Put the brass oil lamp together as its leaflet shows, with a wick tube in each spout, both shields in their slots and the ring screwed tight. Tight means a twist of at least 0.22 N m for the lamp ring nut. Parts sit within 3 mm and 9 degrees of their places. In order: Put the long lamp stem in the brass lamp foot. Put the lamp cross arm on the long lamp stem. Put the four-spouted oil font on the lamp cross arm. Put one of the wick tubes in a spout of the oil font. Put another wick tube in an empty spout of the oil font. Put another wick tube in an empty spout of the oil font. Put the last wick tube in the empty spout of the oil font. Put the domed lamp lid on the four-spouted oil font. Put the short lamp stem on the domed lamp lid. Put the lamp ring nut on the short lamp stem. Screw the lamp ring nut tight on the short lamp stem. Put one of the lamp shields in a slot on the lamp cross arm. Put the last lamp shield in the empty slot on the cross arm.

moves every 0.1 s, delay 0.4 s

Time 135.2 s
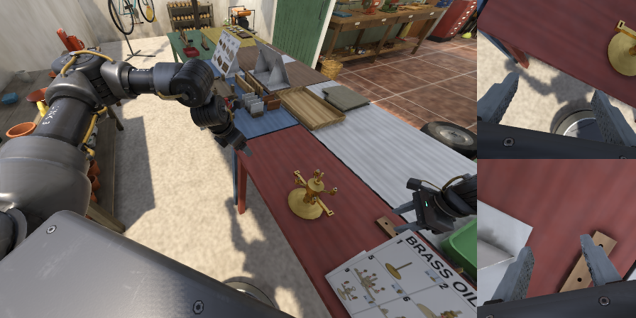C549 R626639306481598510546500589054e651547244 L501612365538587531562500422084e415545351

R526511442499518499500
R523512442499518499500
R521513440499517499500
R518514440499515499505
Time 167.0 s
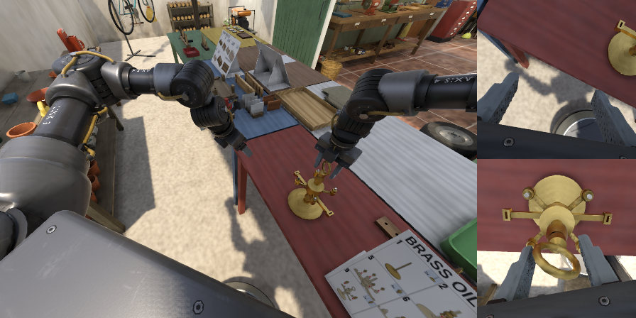C549 R571620344500600501563500422043e599521296 L501612365538587531562500422084e415546351

R500500500501562501500e507513501
R500500501501561501500e506513500
R500500501501561501500e504510500
R500500501501561500500e502505500
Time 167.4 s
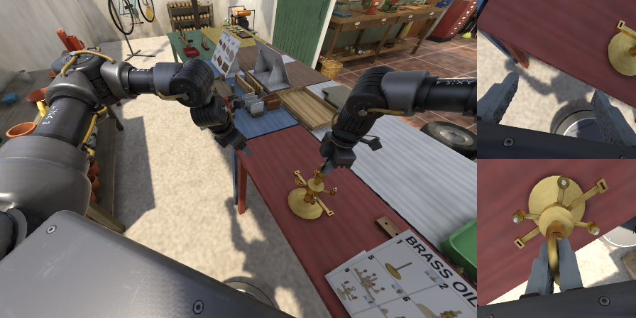C549 R571620343501600500492500400008e602525296 L501612365538587531562500422084e415546351

R500500501501562500500e502501500
R500500501501562500500e501499500
R500500501501549500500e501501500
R500500501501528500500e502501499
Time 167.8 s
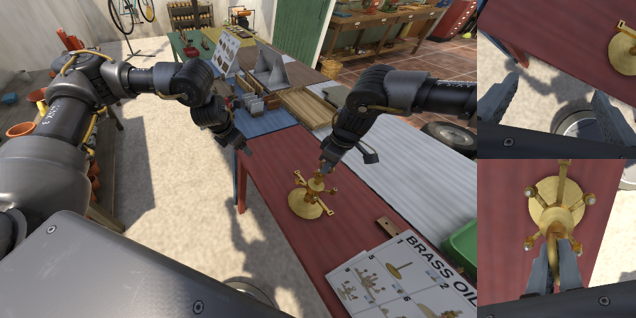C549 R571619344501600500422500437008e604529296 L501611365538587531563500422084e415545351

hold
hold
hold
R500500501501476500540
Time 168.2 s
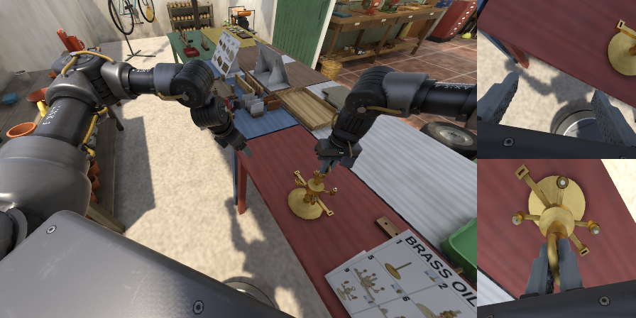C549 R571620344500600499400500505008e604530297 L501612365538587531563500422084e415546351

R499500501501454500540
R499501501501439500540e494487499
R500501500501438500540e493485499
R501500500500438499538
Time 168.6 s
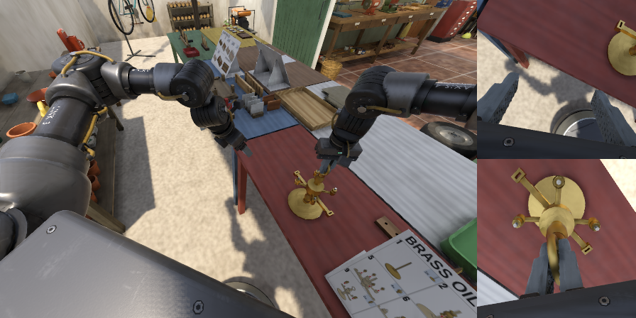C549 R571620344500600499400500508008e604530297 L501612365538587531563500422084e415546351

R500499499500439499500
R500499499500438500500
R500500500500438500500
R500500500500439500500
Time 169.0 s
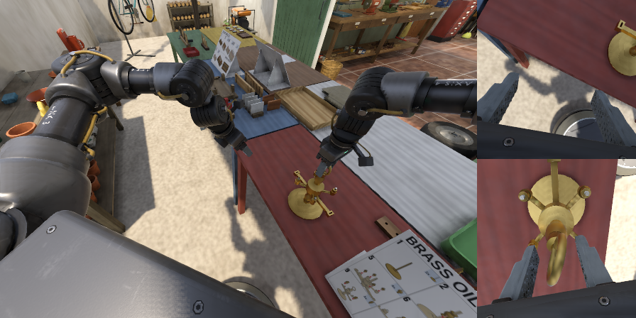C549 R571620344500600500424500435051e602526296 L501612365538587531563500422084e415545351

R500500500500439500491e497495500
R500500499500439500500e501499500
R500500500500446500460e502502500
R500500500500483500460e504506500
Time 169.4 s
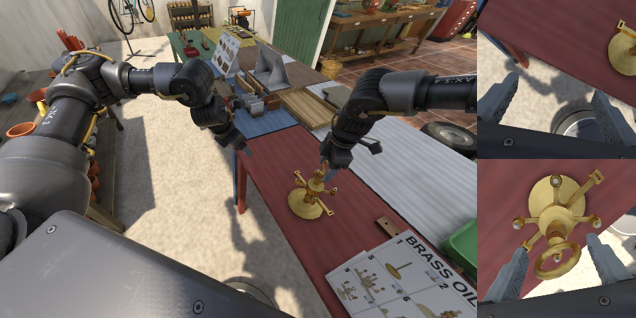C549 R571620344500600501496501400067e600522296 L501612365538587531563500422084e415545351

R501500500500526500460e507511500
R500499501500554500466e508513500
R500500501500562500500e508513501
R500501500500563500500e507514501
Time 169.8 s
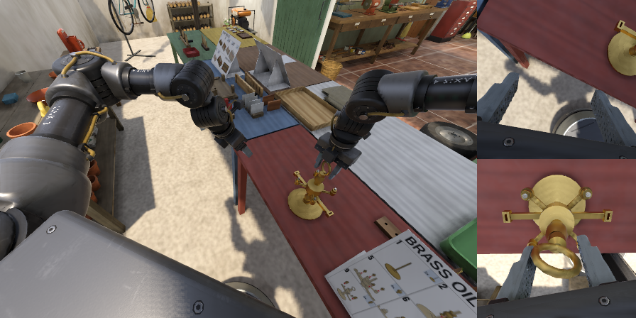C549 R571620343500600500564500423041e599521296 L501612365538587531562500422084e415546351

R500501500501563500500e507514501
R500501500501562500500e506514500
R500501500501562500500e505511500
R499501500501562500500e502505500
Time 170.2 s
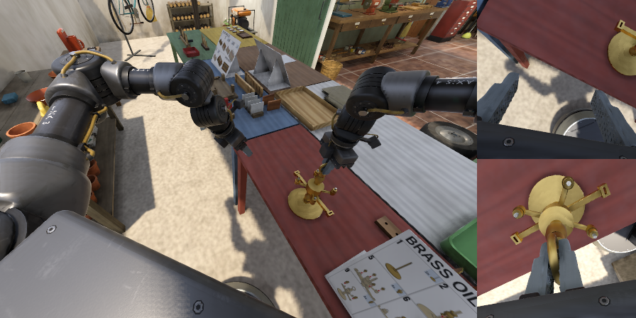C549 R571620344500600500503500400008e602525296 L501612365538587531562500422084e415546351

R499501500501562500500e502503500
R499501500501562500500e500500500
R499501500501557500500e502502500
R499501500501538500500
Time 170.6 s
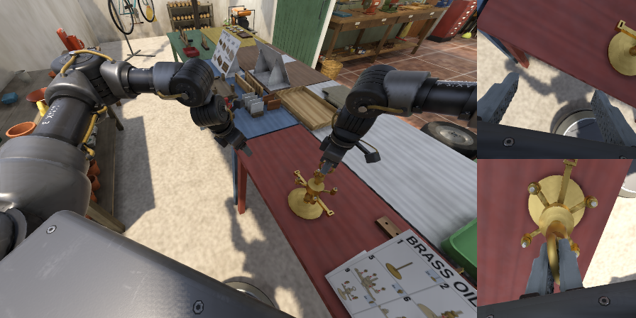C549 R571619344501600500429500430008e604529296 L501611365538587531563500422084e415545351

R499501500501517500500
R499501500501504500500
hold
hold
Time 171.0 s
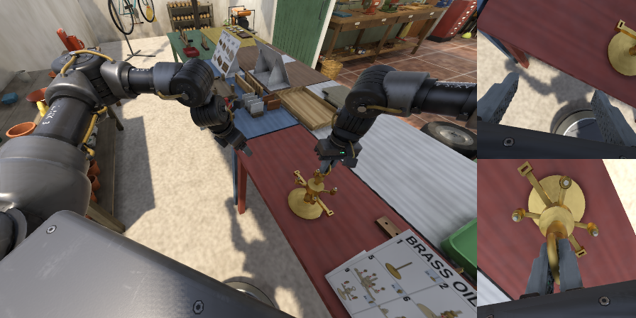C549 R571620344500600500400500500008e604530296 L501612365538587531562500422084e415546351

R499501500501476500540
R499501500501454500540
R499501500501439500540e495487499
R500501500501438500540e494485498
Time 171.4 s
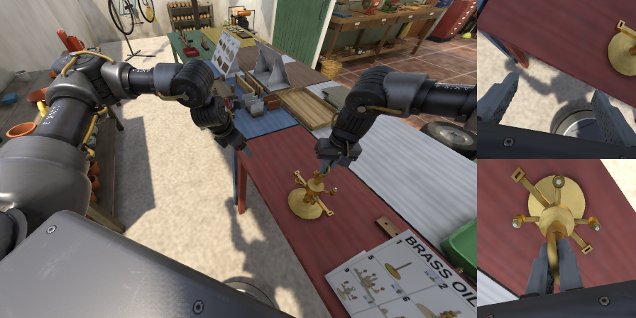C549 R571620344500600500400500509008e604531296 L501612365538587531562500422084e415546351

R501500500501438500540e493484499
R501499500500439499528
R500499500500438499500
R500499500500439500500
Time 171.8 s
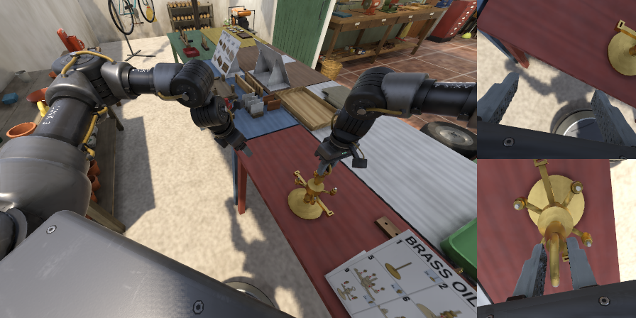C549 R570620344500600500412500453032e603529296 L501612365538587531563500422084e415546351

R500499500500438500500e497493499
R501499500500438500491e497494499
R501500500500438500500e499498499
R501500499500446500460e499499499
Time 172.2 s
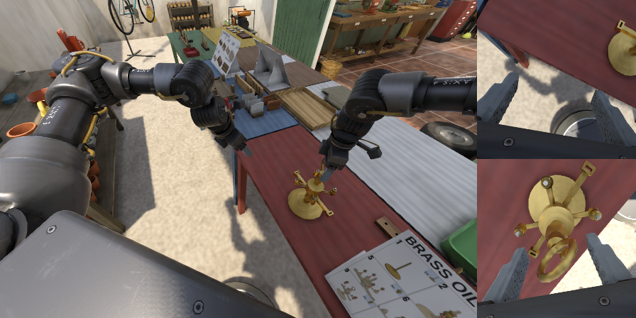C549 R571620344501600500465501406067e600523296 L501612365538587531562500422084e415546351

R500500499500484500460e503503500
R499500499500527500460e506508501
R500500499500555500460e508512501
R500501500501561500500e508514500
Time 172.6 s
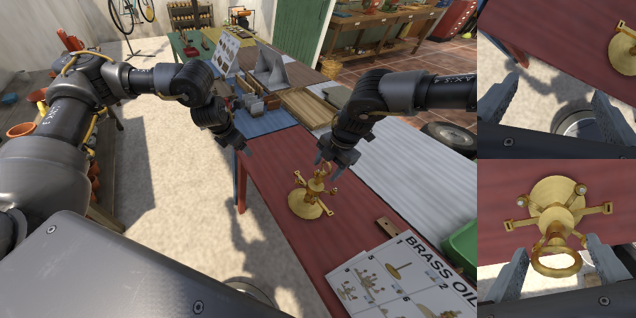C549 R571620344500600500553500415059e599520296 L501612365538587531563500422084e415545351

R500501500500562500500e508514500
R500501500500563500500e508514501
R500501500501562500500e508514501
R500501500501562500500e507514500
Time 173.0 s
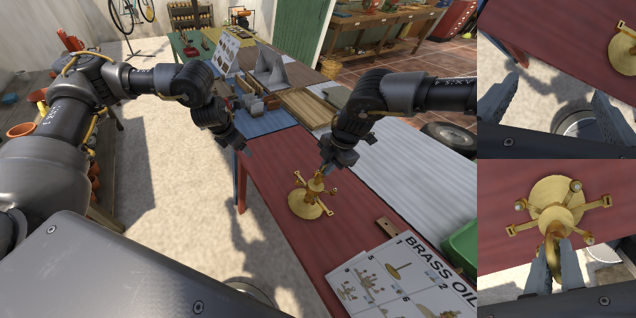C549 R571620343500600500524500403008e601523296 L501612365538587531562500422084e415546351

R500501499501562500500e504508499
R500501499501562500500e503504499
R500501499501562500500e502500499
R500501499501558500500e502500500
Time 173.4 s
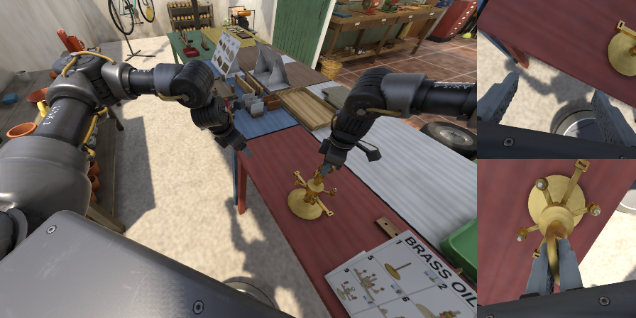C549 R571621344501600500445500417008e603529296 L501612365538587531562500422084e415546351

R500501499501539500500e501500499
hold
hold
R500500499501500500500
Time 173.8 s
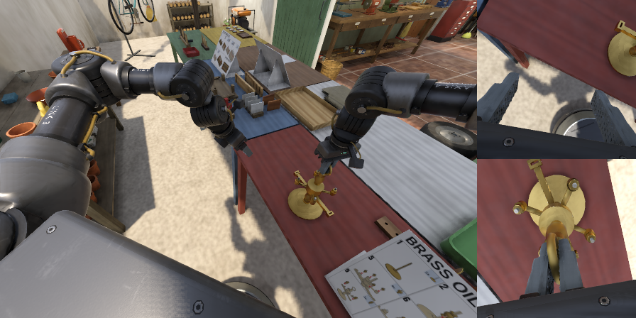C549 R571620344500600500401500484008e604530296 L501612365538587531562500422084e415546351

hold
hold
R500500499501477500540
R500500499501454500540
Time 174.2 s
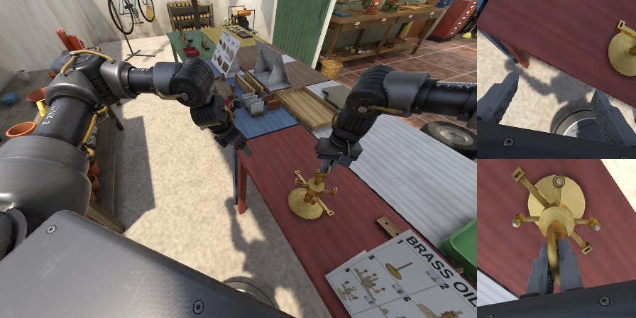C549 R571620344500600500400500508008e604530296 L501612365538587531563500422084e415545351

R500500500501439500540e495487499
R500500500500438499540e492485500
R499500500500438499527e492485500
R499500501500438500500e493487499
R500500500500438500500e492487499
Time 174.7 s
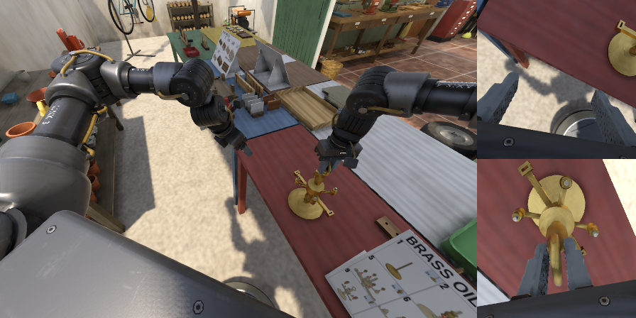C549 R571620343500600500402500482026e604529296 L501612365538587531563500422084e415545351

R501500501500439500500e493489499
R500500500500439500500e496494500
R500500500500439500491e499497500
R500500499500439500500e501500500
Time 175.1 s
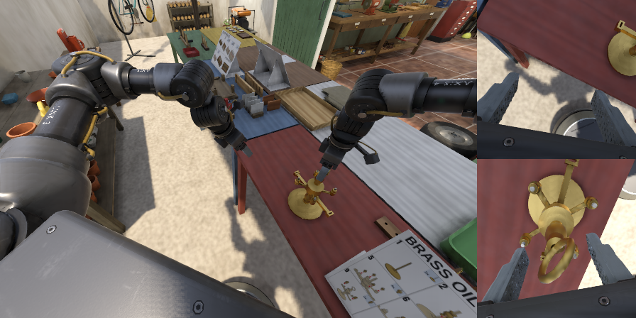C549 R571621343501600500447501415067e601524296 L501612365538587531562500422084e415546351

R501500500500446500460e501501500
R500500500500484500460
R500500500501526500460
R500500500501554500464
